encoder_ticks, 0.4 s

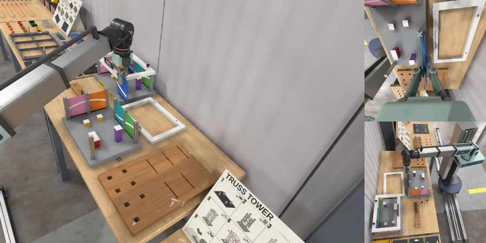R joints 80 105 191 191 0 -105 -69, 190 -800 242, 0 0 -100, -20 -98 0, 3. Torso joints 604. Base. Camera -575 -186 805, 44 -66 -61, -75 -64 15
2958,3246,191,191,2045,851,1267,3,604,0,0,2048

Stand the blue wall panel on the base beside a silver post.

2893,3243,201,201,2047,854,1333,0,604,0,0,2048
